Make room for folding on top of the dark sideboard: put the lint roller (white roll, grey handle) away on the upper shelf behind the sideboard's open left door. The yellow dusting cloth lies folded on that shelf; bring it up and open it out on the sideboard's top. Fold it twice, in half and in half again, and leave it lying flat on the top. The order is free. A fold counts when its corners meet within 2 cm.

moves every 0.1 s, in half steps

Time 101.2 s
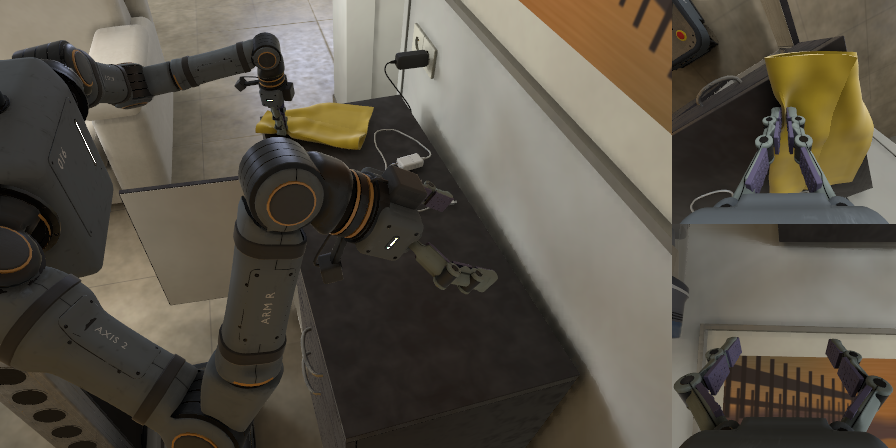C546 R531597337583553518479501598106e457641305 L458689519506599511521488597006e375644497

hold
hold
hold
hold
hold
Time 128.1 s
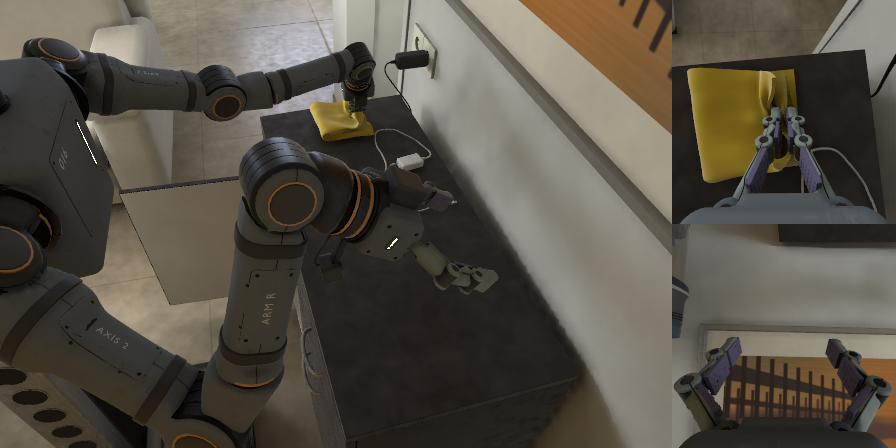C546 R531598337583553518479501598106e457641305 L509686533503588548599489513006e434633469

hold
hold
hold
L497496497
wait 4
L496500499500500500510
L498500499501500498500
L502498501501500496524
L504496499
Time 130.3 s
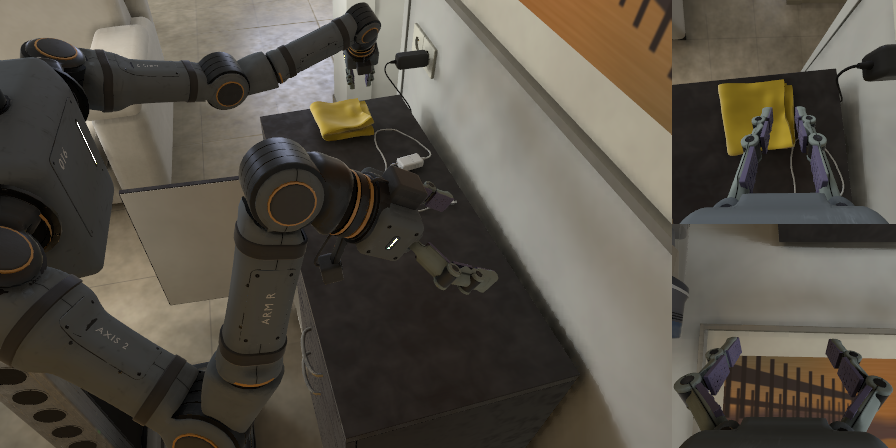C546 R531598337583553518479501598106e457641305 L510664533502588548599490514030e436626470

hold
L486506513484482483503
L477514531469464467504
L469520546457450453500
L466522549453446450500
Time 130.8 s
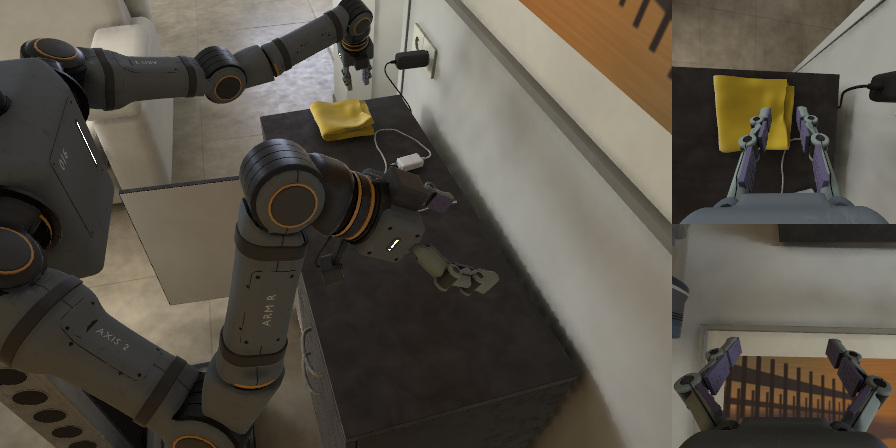C546 R531598336583553518478500598106e457641304 L508666537508593536593480531034e433625476

L466522549452446448500
L467522547452444448504
L469520548452444448500
L469520548454444448500
L468518549454444448500
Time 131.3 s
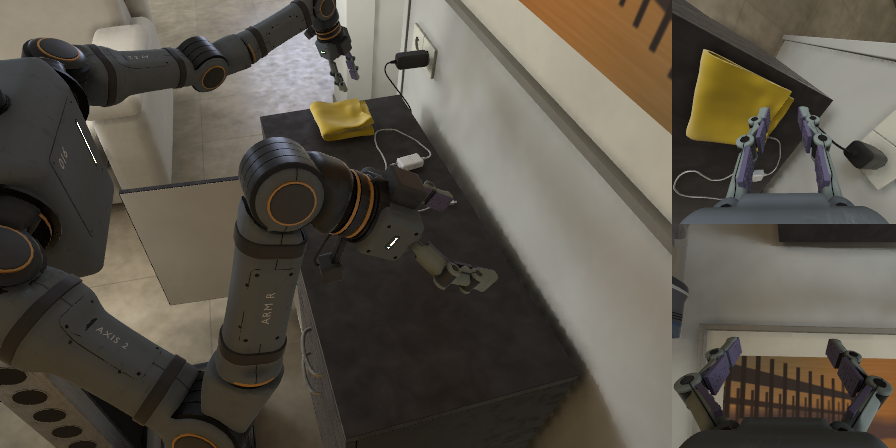C546 R531597337583553518478500598106e457641304 L502671548534593511561469573038e421627489

L466518551454442448500
L466516551454442448500
L466516549453442450500
L466516549453444450500
L469514548452448454500
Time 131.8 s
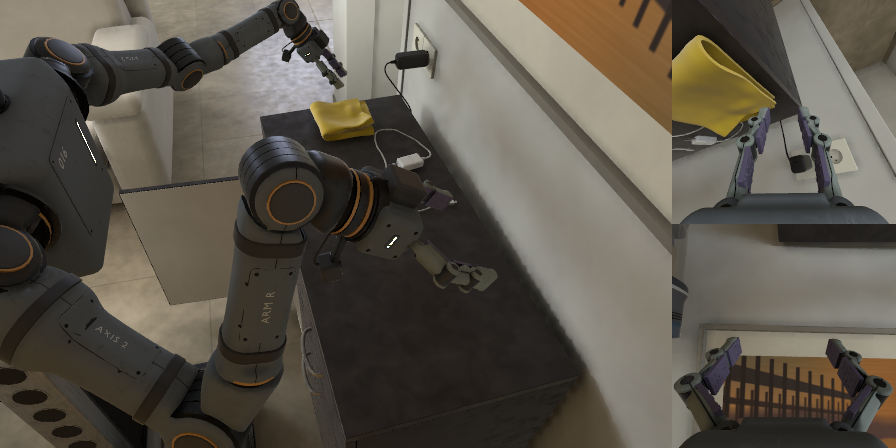C546 R531597337583553518478501598106e457641305 L496676559563578502515486598038e406631496

L476510535465462468500
hold
hold
hold
hold
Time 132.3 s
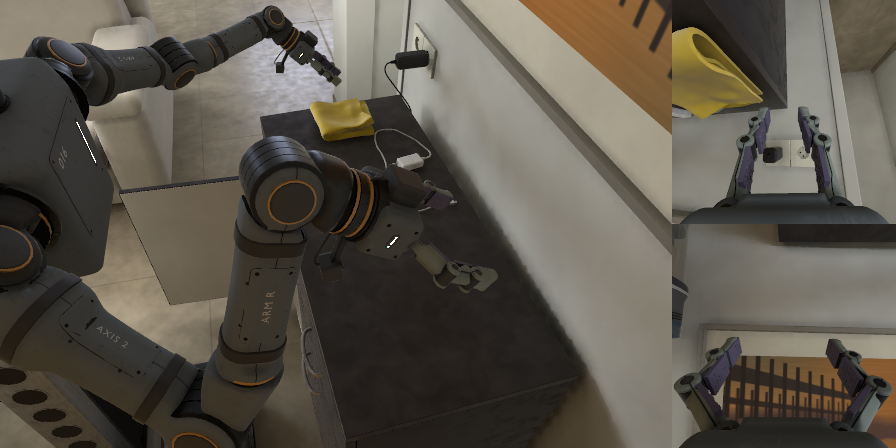C546 R531597337583553518479501598106e457641305 L493678564573569501498500600038e403631498

hold
hold
hold
L500496494
hold
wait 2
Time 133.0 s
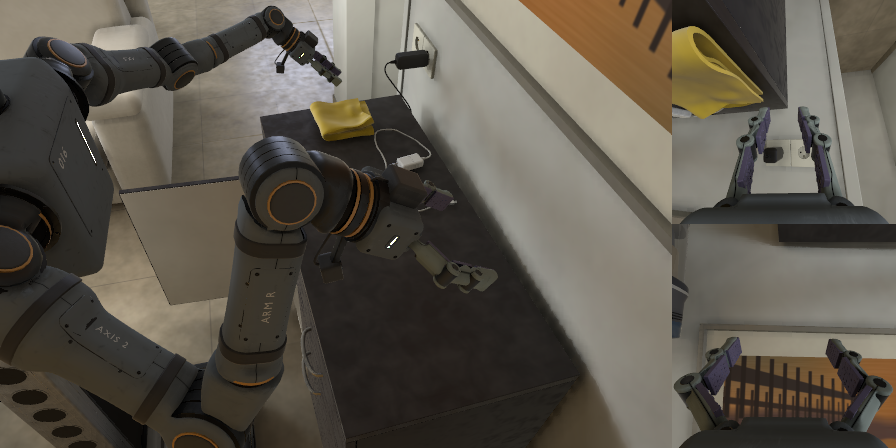C546 R531597337583553518479501598106e457641305 L493677564573569501498500600038e403632498

hold
L491504518502486492500
L483512539502472486500
L479522554502460484500
L479528554502458484500
L484544545504458486500
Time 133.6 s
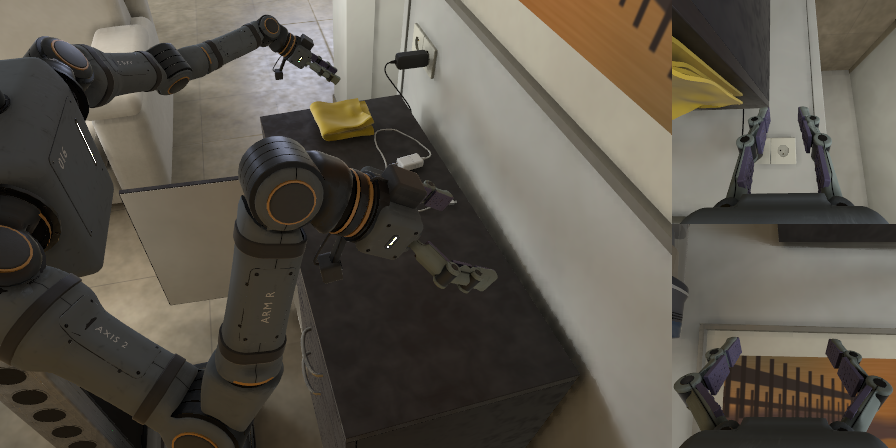C546 R531597337583553518479501598106e457641305 L491680570576564513482500598038e399635498

L487556532505462491500
L491546516503472495500
L494526507
hold
hold
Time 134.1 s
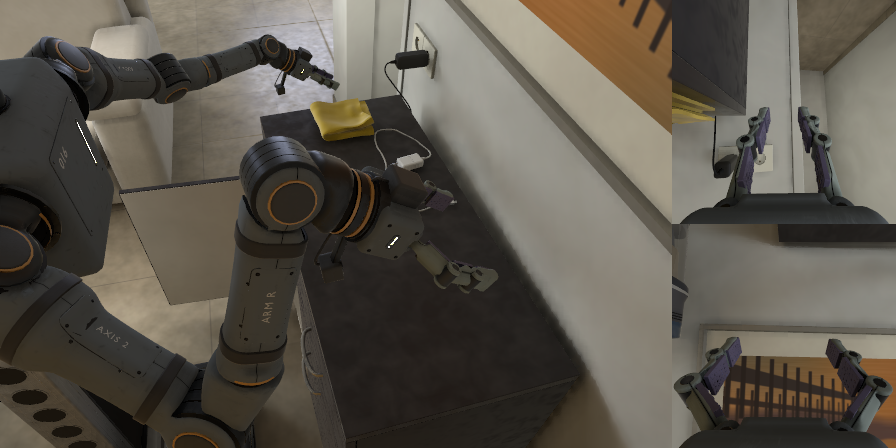C546 R531597337583553518479501598106e457641305 L490689576575559530462500593038e398639496

hold
hold
L500468485497488503506
L501440473494476509510
L502418461493464512500
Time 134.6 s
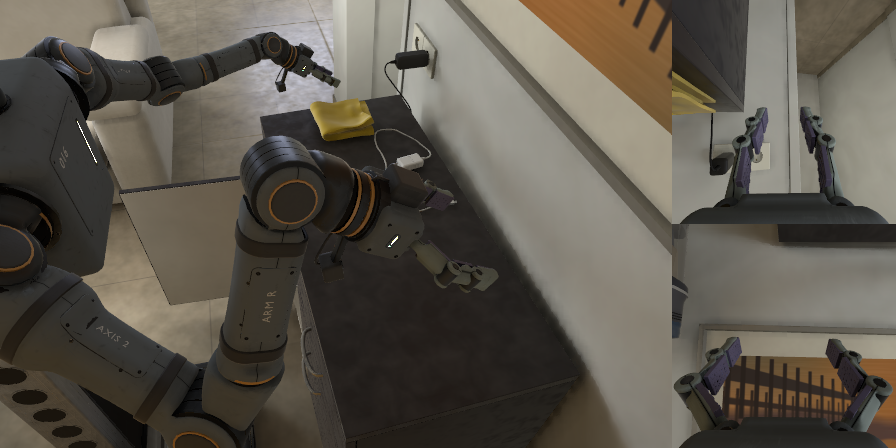C546 R531598337583553518479501598106e457641305 L490686575571561534457500590044e394641496

L504418455493460512507
L511428451493458512500
L518440447491458510503
L526454443491456510500
L529462437492456508503
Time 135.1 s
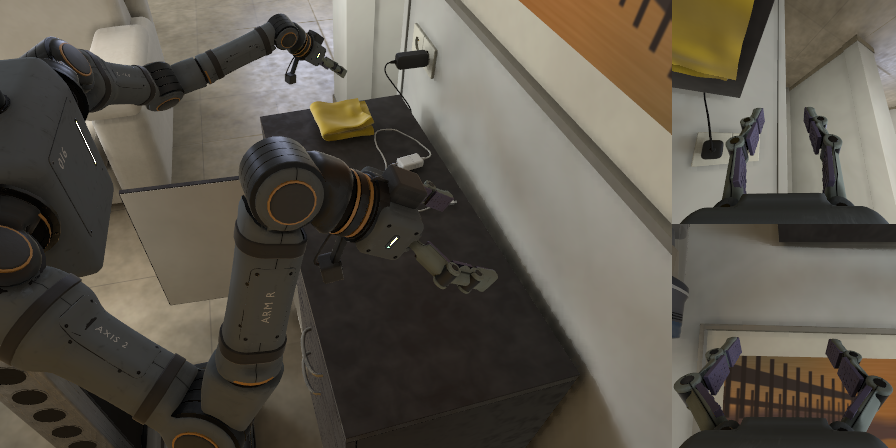C546 R531598337583553518479501598106e457641305 L493672565553569549432500574054e393644495

L532470434492456508500
L536476433492456506500
L541488432494456507500
L545500431494456507503
L550514430494456507500
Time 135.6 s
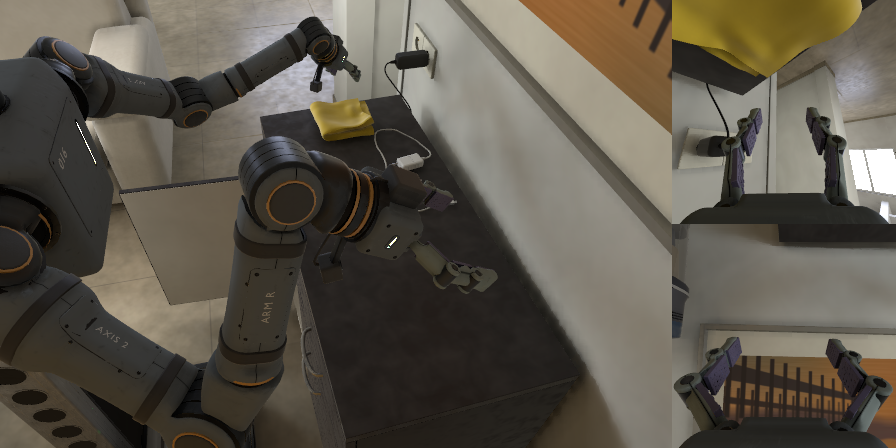C546 R531597337583553518479501598106e457641305 L501669550530575559411500545060e411647483

L552522429494456507500
L554528430494456507500
L554528430496458507500
L539520446498470506500
L521508466
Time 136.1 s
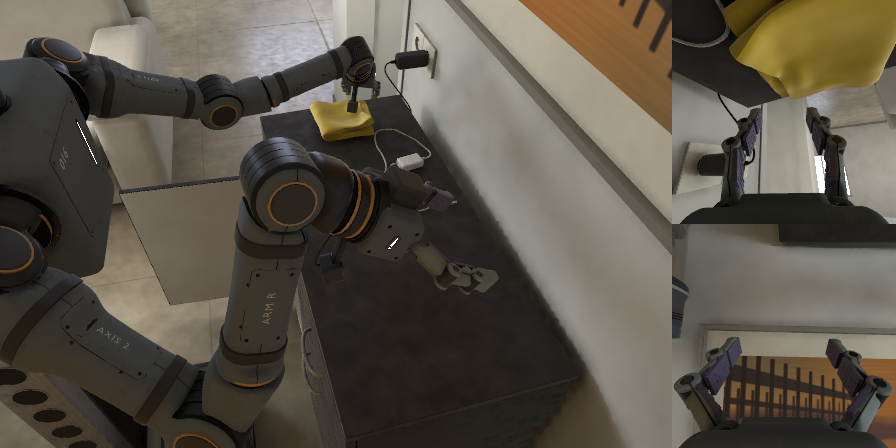C546 R531598336583553518479501598106e457641305 L512675537509577563402497518060e432638469

hold
hold
L496498499498500499500
hold
hold
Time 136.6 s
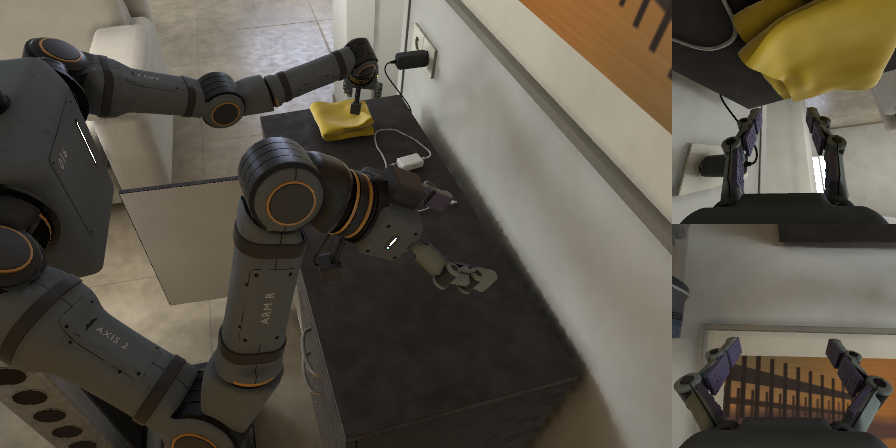C546 R531597337583553518479501598106e457641305 L513675537508578562401497517060e433636468

hold
hold
hold
L493498502
L493498502
hold
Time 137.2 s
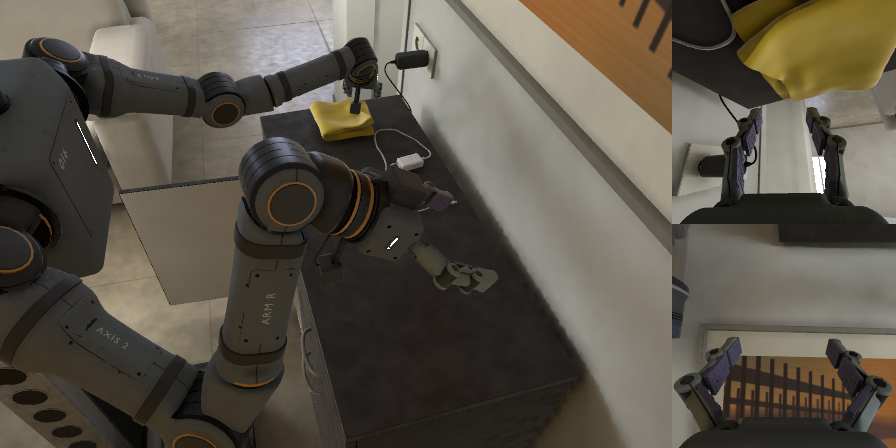C546 R531598337583553518479501598106e457641305 L512675537508578562401497517060e433636468

hold
hold
L496520499
L496544499
L496560499
L497558497
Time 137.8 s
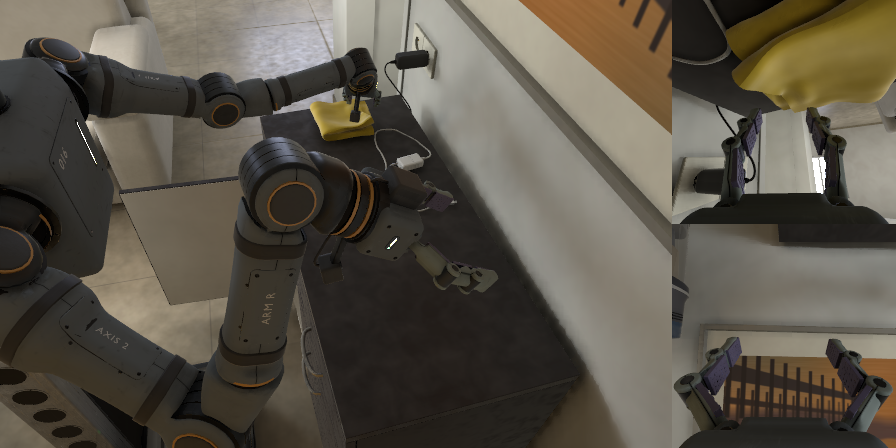C546 R531597337583553518479501598106e457641305 L512682537508578562401496517060e433636467

L497542497
L495526497500500500481
L492510498
L486502498500500500466
L481498501
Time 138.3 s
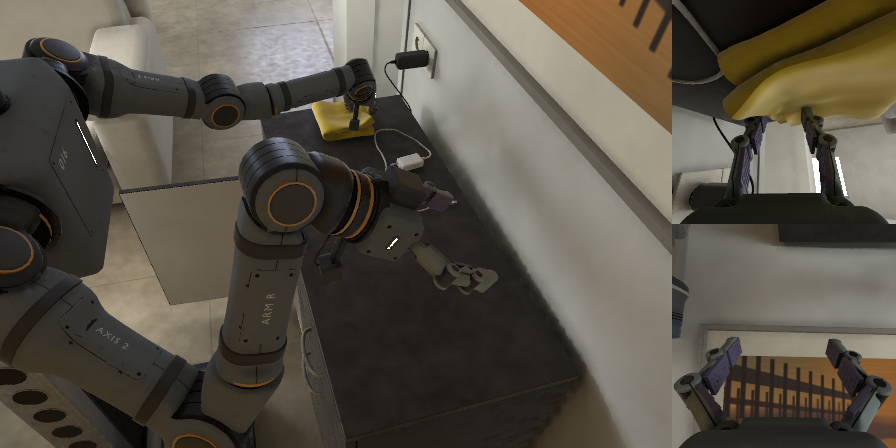C546 R531597336583553518479500598106e457641305 L511687537507578562401496517040e433636467

L477498502500500500490
L476498504500500500490
L474500503500500500490
L474498503500500500490
L477498502500500500490
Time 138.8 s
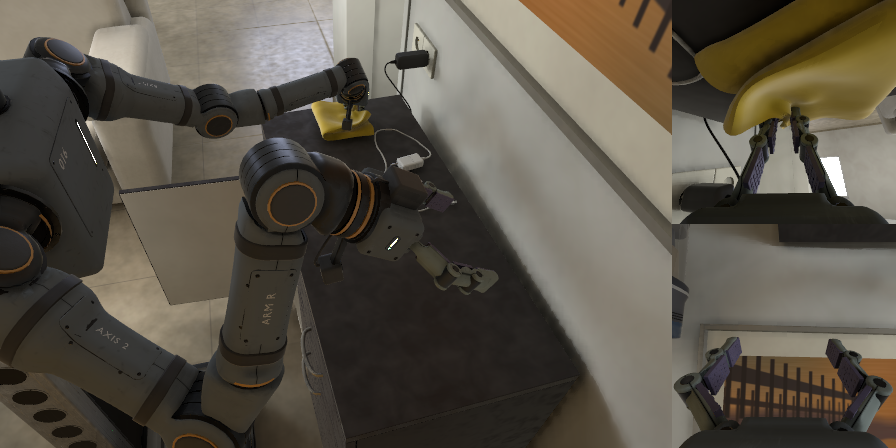C546 R531598336583553518479500598106e457641305 L507687538508578562401496517016e428643468

L483498502500500500492
L487498501500500500492
L494498500500500500493
L496498499500500500495
L496498499500500500495
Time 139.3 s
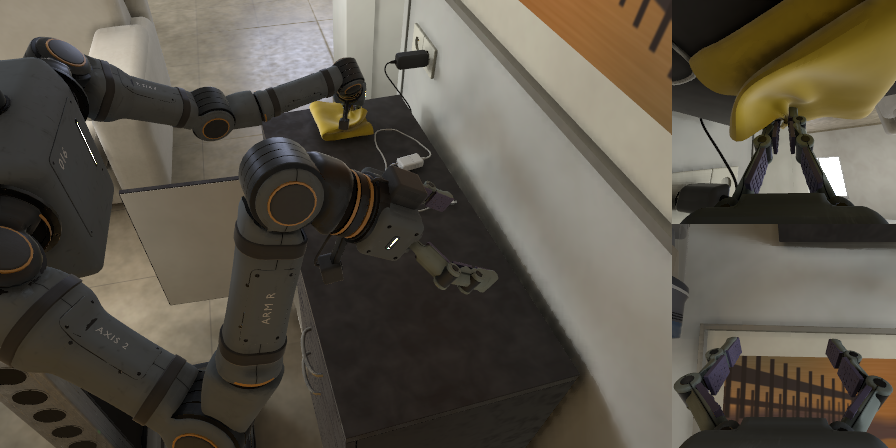C546 R531598337583553518479501598106e457641305 L505687538508578562402496517008e426645469

L496498499500500500495
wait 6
L498498499
hold
hold
hold
L475460491499494496500
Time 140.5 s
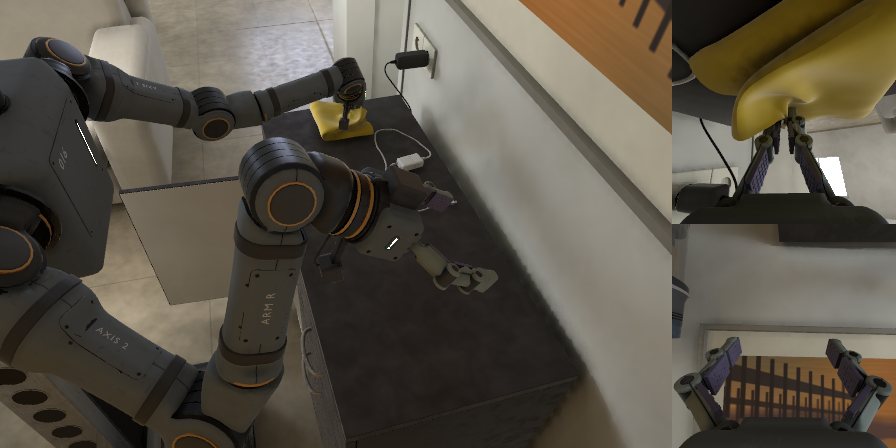C546 R531597337583553518479501598106e457641305 L505687538508578562402496517007e427645469

L450420485498490493500
L427392478498488493500
L419394476497490497500
L439424482
L465460491498494501500
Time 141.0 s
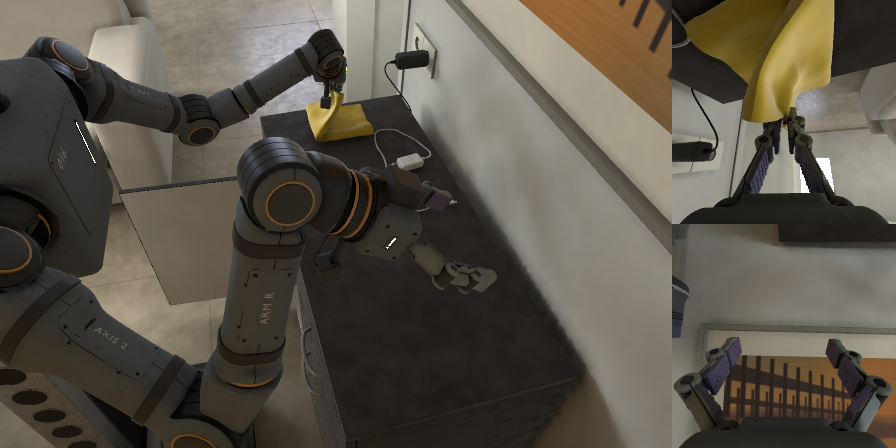C546 R530597336583553518479501598106e457641305 L492669534507579562401500511007e417651473

hold
hold
hold
hold
hold
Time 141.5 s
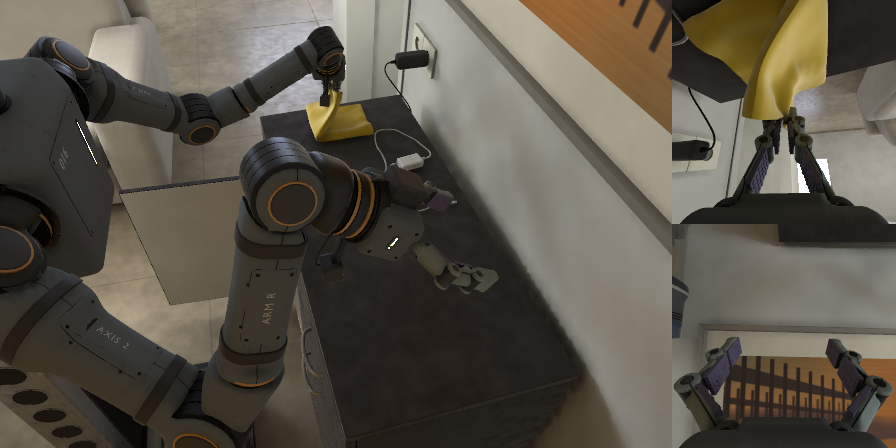C546 R531597337583553518479501598106e457641305 L492668534505579561400499509007e417651473

hold
L498496499
hold
hold
hold
L456484486498494499500
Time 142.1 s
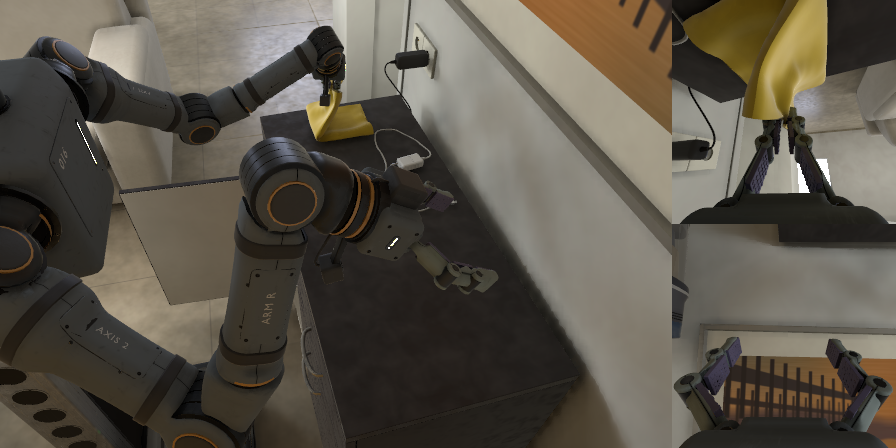C546 R531598337583553518479501598106e457641305 L492668534505579561400499509007e417651473

L415474475494488498500
L385482467488484493500
L374500467483482487500
L378530468476480488500
L388554470473478491500
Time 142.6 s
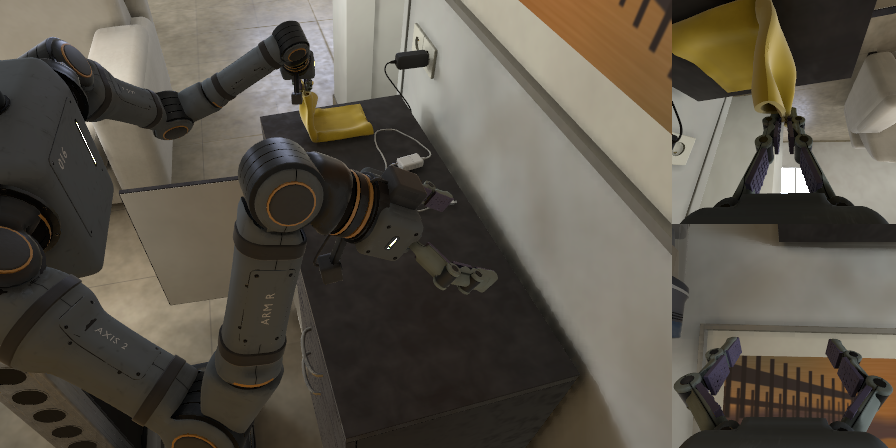C546 R531597336583553518478500598106e457641305 L474666529505582556400505501007e396654484

L402572472471476499500
L415578475472476505500
L433572480477478508500
L450562485483482510500
L470540490488488507500
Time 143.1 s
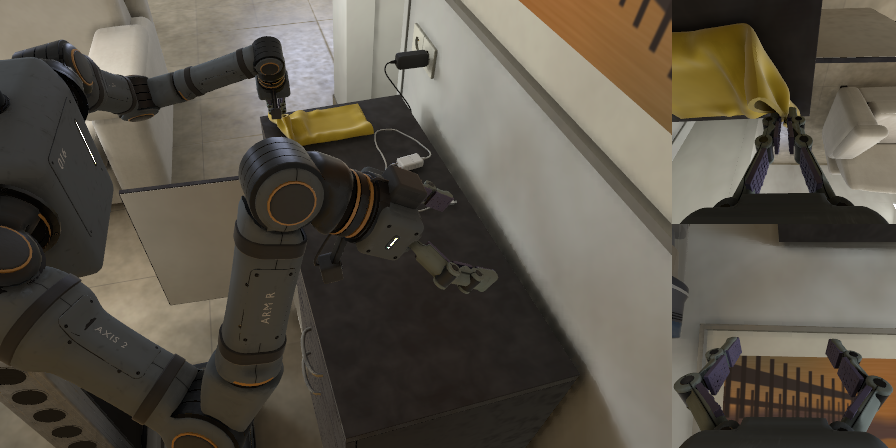C546 R531597337583553518479501598106e457641305 L455682524496591541401503483007e378650492

L483520493
hold
hold
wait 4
L499498498
hold
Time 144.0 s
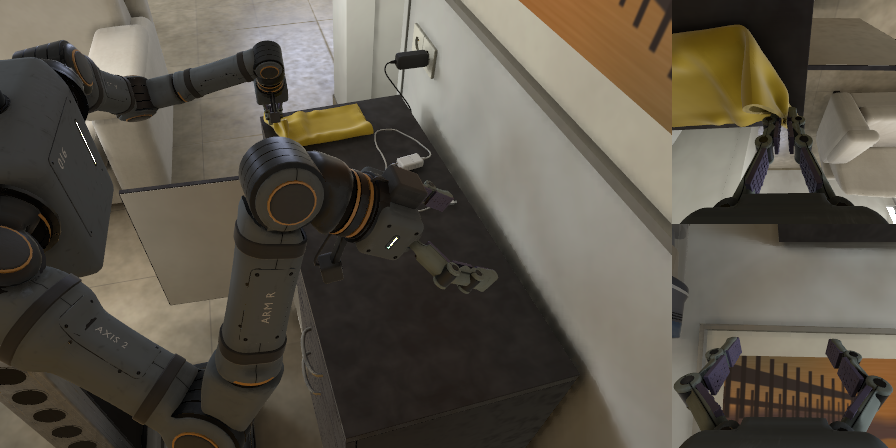C546 R531597337583553518479501598106e457641305 L453685523493592538402501481007e378650492

hold
L498498499
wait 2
L492498498512506493500
L485498494523514485500
L479498492528520479500
L478496490529522475500
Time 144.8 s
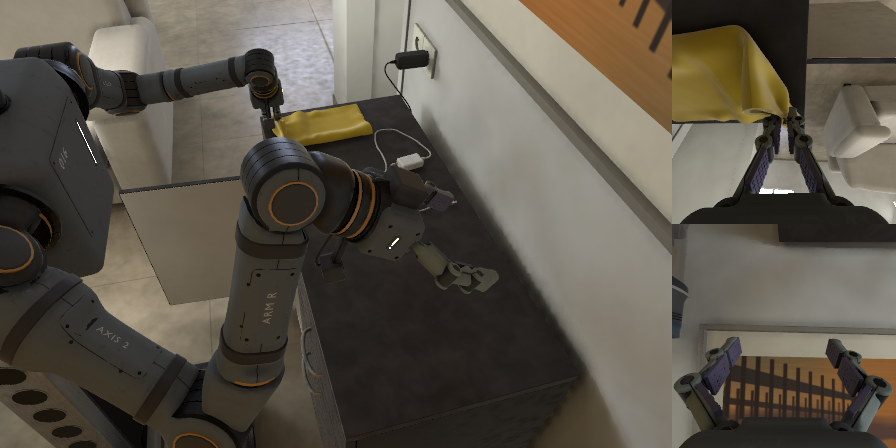C546 R531598337583553518479501598106e457641305 L451685523502588547401509487007e369646495

L480496490529524475500
L483496485527524476500
L490500485519518484500
L496500484
hold
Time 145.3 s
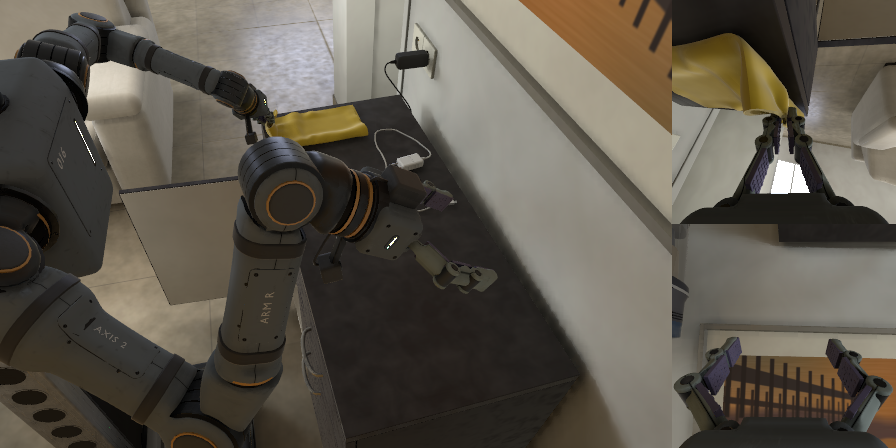C546 R531598337583553518479501598106e457641305 L448685521521577561403524504007e360620506

hold
hold
L496498501498502499500
hold
hold
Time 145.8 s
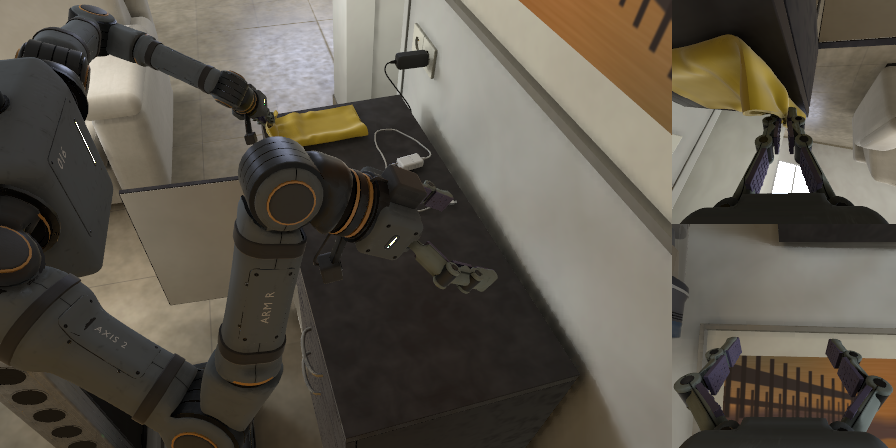C546 R531597337583553518479501598106e457641305 L449685521522577560403524505007e362615507

hold
hold
hold
L496496499500500500513
L496494499500500500537
hold
